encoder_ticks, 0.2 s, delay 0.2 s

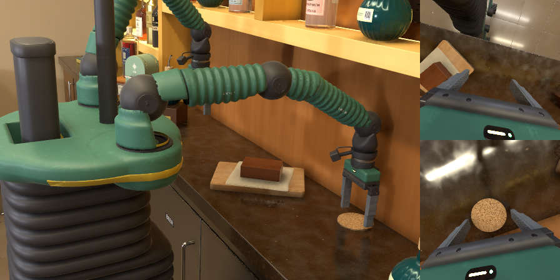R joints 11 78 2 43 -3 59 1, 650 -301 30, 0 0 -100, 18 98 0, 110. L joints 21 21 8 115 -4 44 -11, 438 293 208, 0 0 -100, 0 100 0, 110. Torso joints 837. Base. Camera -303 -1259 681, 43 84 -33, 90 -44 2
2171,2934,2072,2540,2019,2715,2061,110,2286,2292,2135,3352,2003,2550,1923,110,837,0,0,2048

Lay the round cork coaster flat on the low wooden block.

2174,2944,2072,2542,2019,2702,2059,110,2286,2292,2135,3352,2003,2550,1923,110,837,0,0,2048
